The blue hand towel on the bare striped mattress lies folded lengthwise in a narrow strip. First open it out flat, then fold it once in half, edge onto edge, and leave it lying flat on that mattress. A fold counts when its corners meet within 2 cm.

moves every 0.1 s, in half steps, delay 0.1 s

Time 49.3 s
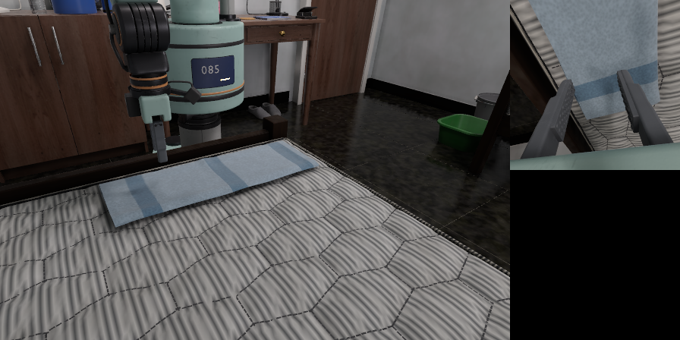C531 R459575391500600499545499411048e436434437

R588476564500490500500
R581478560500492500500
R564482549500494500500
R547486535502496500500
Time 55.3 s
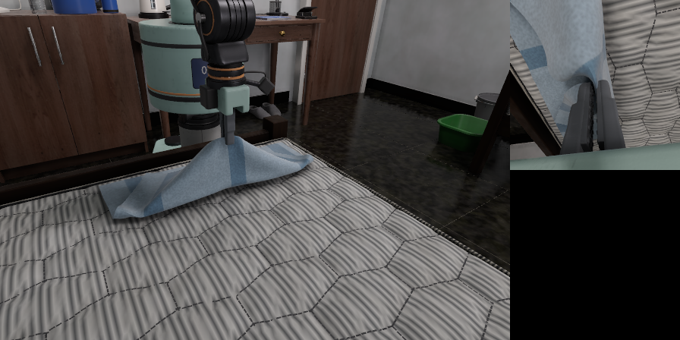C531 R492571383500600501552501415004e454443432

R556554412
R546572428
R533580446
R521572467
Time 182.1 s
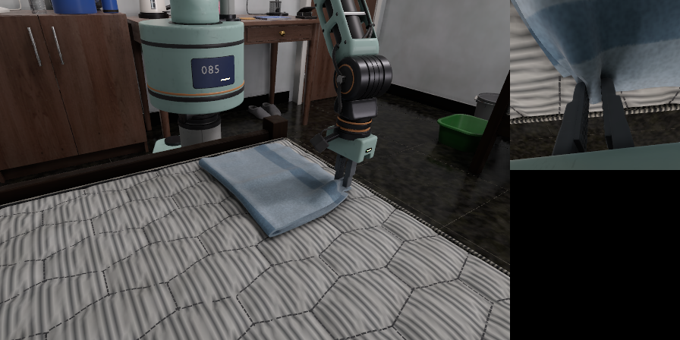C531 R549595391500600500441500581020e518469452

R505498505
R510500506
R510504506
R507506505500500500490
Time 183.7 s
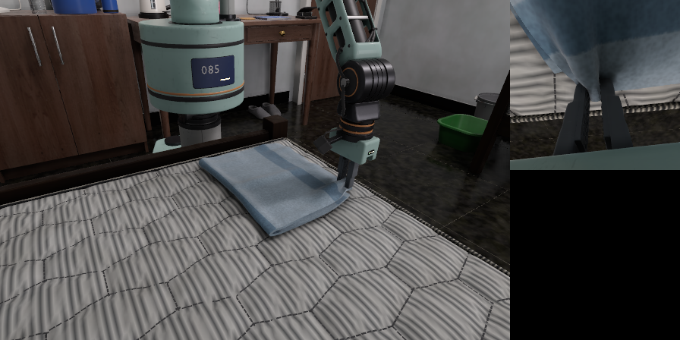C531 R550596392499600500441500580011e519470452

R498470498
R496472499
R498482498
R498490498
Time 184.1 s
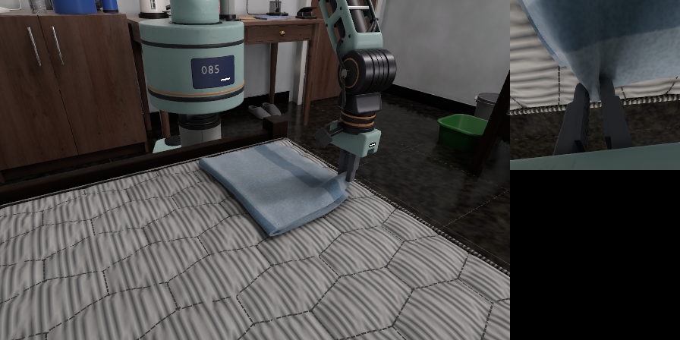C531 R550592392500600500441500581011e519465453

hold
hold
hold
hold
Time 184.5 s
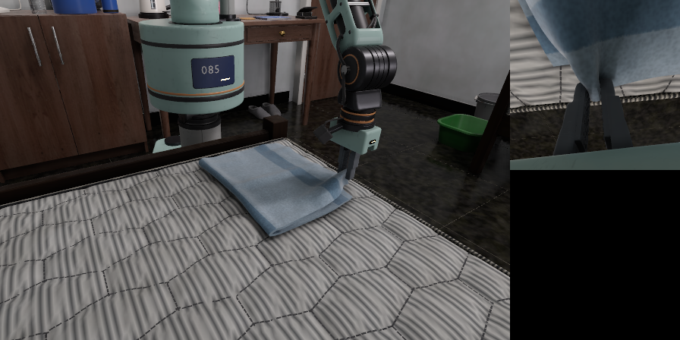C531 R550591392500600500441500581011e519465453

R493500495492502510500
R486502491486504520500
R481504490482506529500
R477502487480506529500
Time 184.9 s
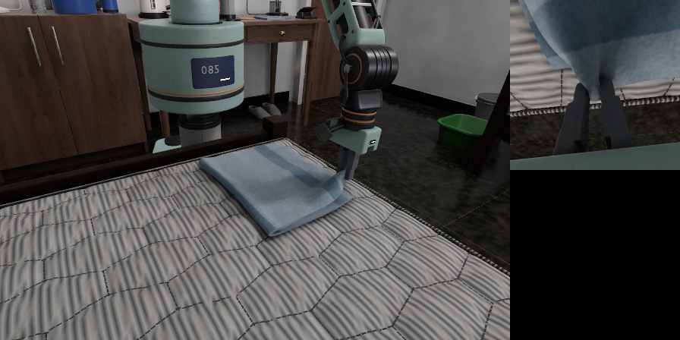C531 R548591391492600495442500581011e524467457

R471504482483504526500
R469504478488502519500
R474510483497500505500
R489510494506500489500
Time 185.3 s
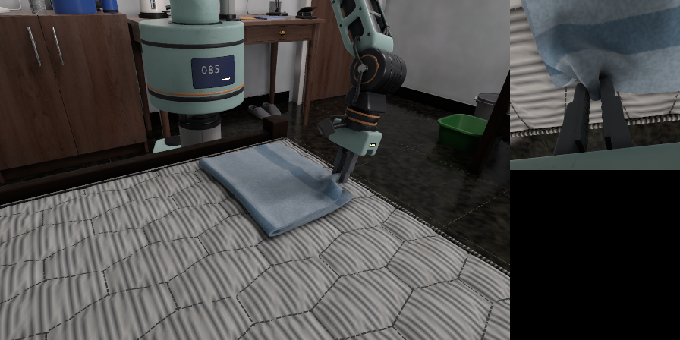C531 R543592388478596486444499583011e528472461

R498510502513500477500
R507508505518500471500
R507512505518504471500
R505518503515506474510
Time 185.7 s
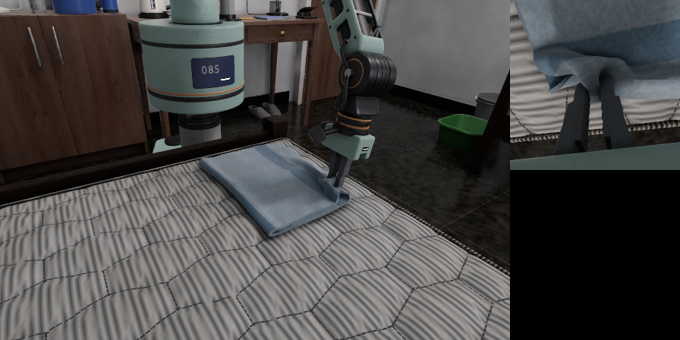C531 R543593387488599492444500583011e523469456

R502518502509506484509
hold
hold
R499508504502500500500
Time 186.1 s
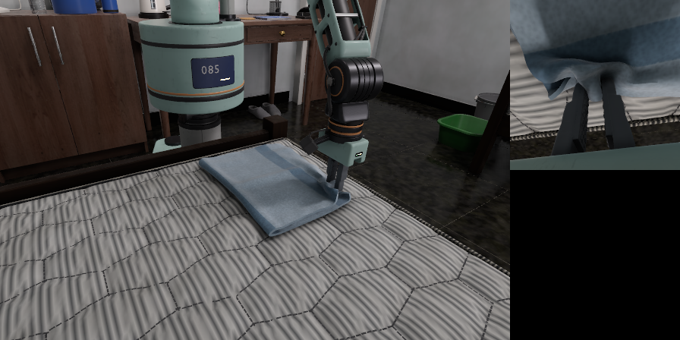C531 R544595387500600499447501584017e516469450

hold
R498508502502500500511
R500506500
R503504497500500500520
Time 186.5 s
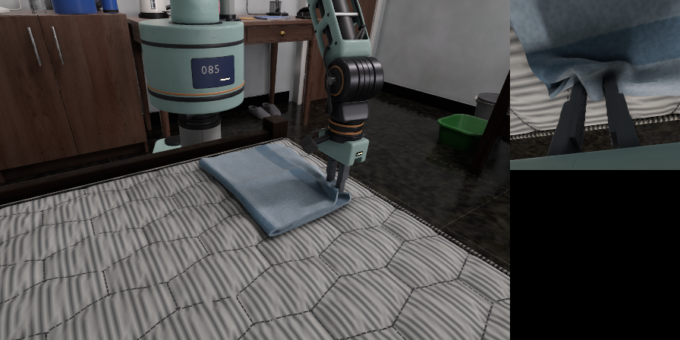C531 R544595387500600499446501584018e516469450

R505502495500500500500
R507500492500500500527
R503504495
R502506498502500500512
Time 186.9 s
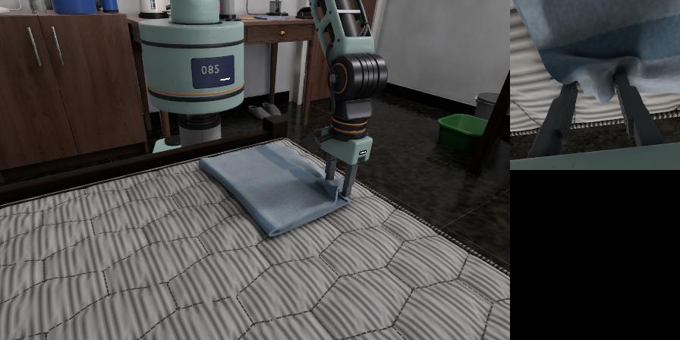C531 R545593385500600499446501584043e516469449

R503504495
R501506496
R503504495
R505502493
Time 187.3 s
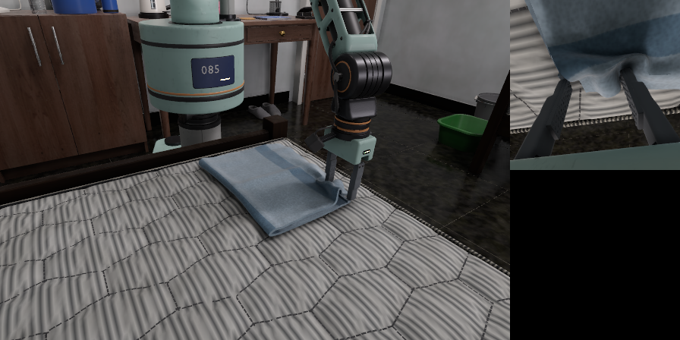C531 R546592384500600500446500584053e516470449

hold
hold
hold
R500496498512500508500
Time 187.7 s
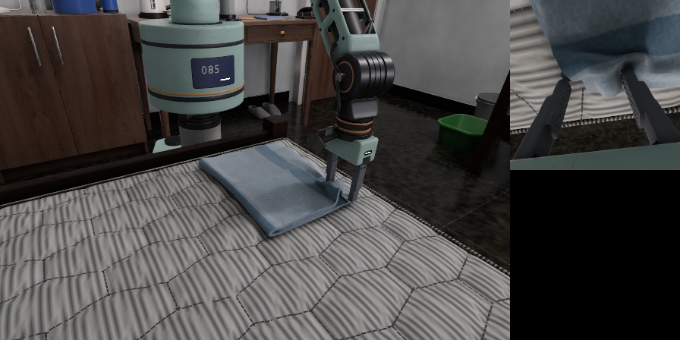C531 R546592384500600500446500584054e516471449

R496490501524498517500
R492486500529488520500
R489488498524474517500
R486492493515464511500
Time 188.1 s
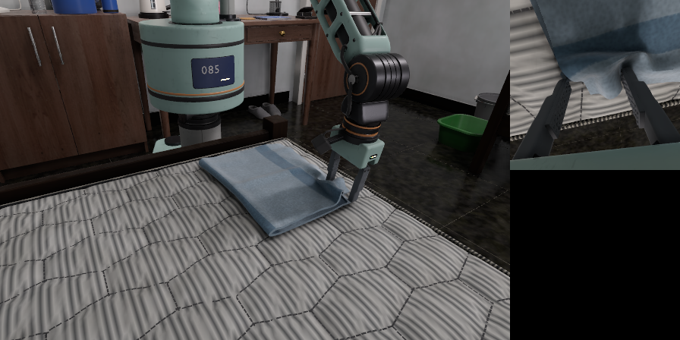C531 R546591384490599513444484581055e513483446

R486496493508458507500
R488498492503456503500
R490498490500454502500
R489500488500454502500
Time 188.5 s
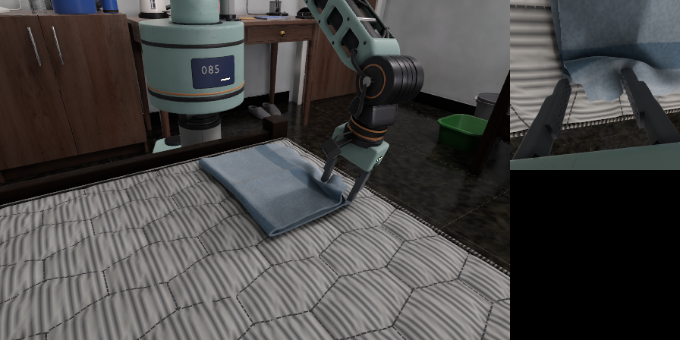C531 R543590382482597515426477563054e513487446

R491498488500454502500
R492498490500456502500
R492498490500456502500
R494498489500454500500
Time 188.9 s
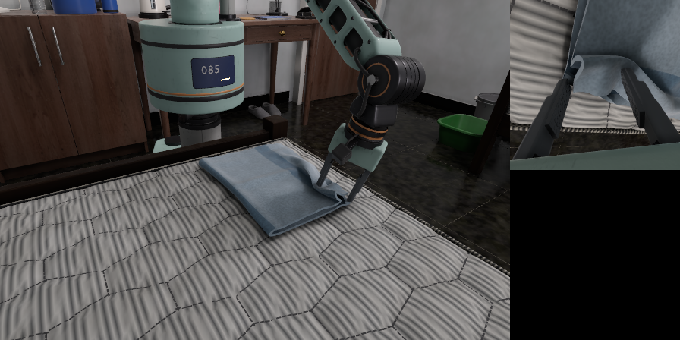C531 R542590380478597510412476542054e513487446

R493500487500454502495
R495500487500454502500
R497500486500456502490
R497502488500456498500
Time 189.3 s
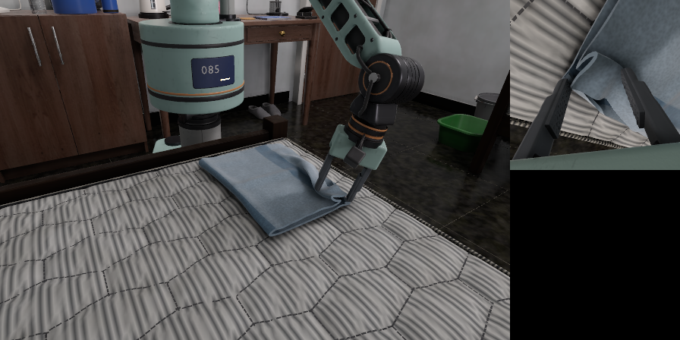C531 R540590378475597503404475511046e514485447

R499504488499456496497
R501504487500456492500
R504506489502458489500
R504506491503458487500
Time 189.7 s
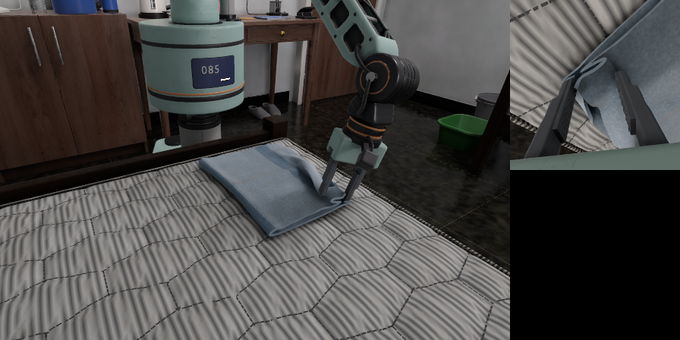C531 R540591376478598496404478484042e513481446

R506506490503458485500
R507506492505460485500
R505508493507466484500
R503510495507478486500
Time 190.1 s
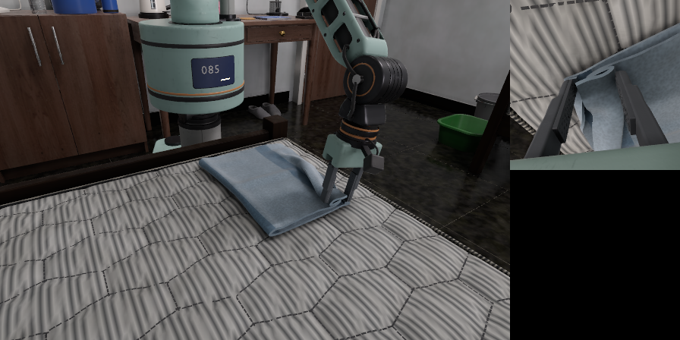C531 R541592374488599494410487459042e509478443

R500512498504490489507
R500510500
hold
R500508500502500500500
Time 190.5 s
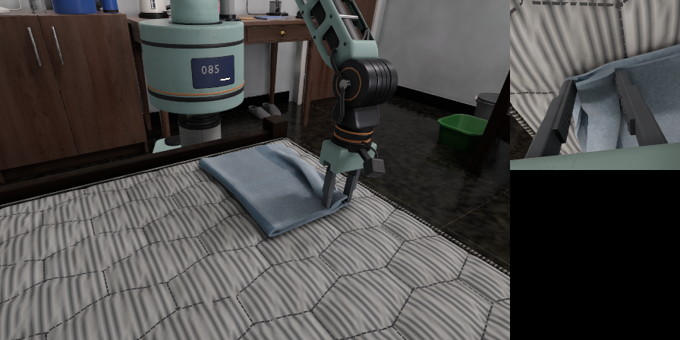C531 R542593373495600496412493453046e507477442

R500508500502500500509
R498506500
R496506501500502500510
R494506499500502500500
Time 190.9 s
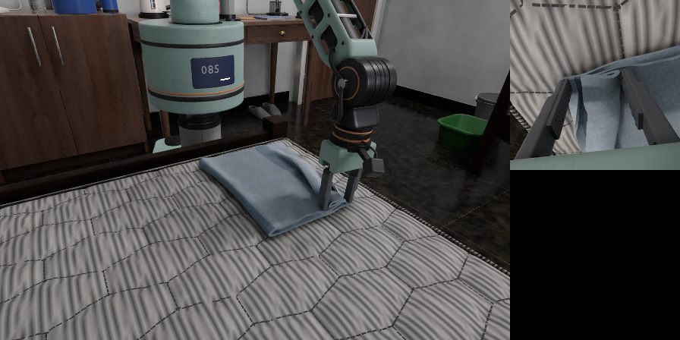C531 R541593373495600497412494452055e506477441

R494508499502502500509
R492506500502500500500
R494506499500500500510
R492504500500500500500
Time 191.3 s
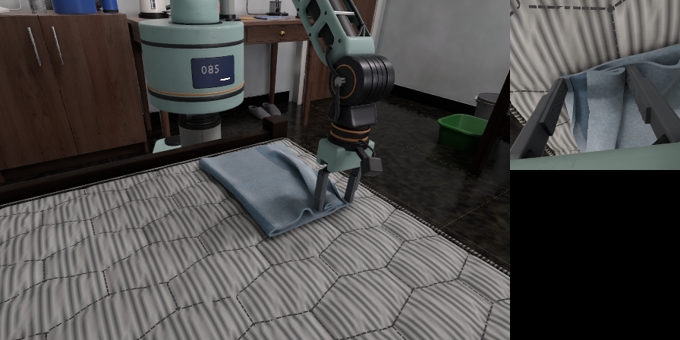C531 R540592372496600498412495452067e505476440

R494506499500502500510
R492506500
R494508499
R494506499500500500500
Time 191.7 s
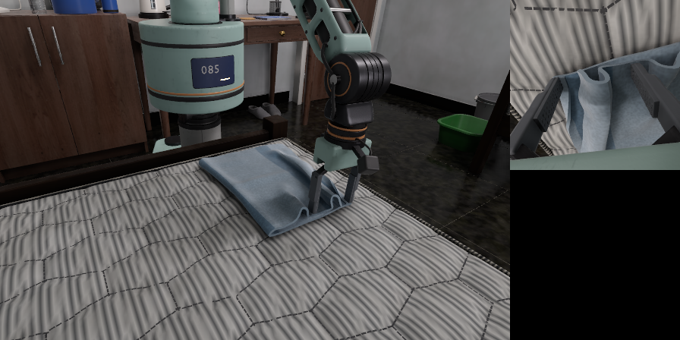C531 R539591372497600497412496452077e504475440

R491504498
hold
R492506500500502502500
hold
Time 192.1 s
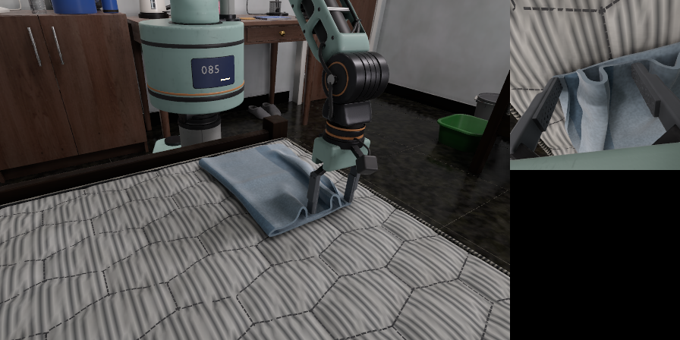C531 R539591371498600498412497452079e503475440

hold
R496490501
R498472502500502502494
R497452503500500500500
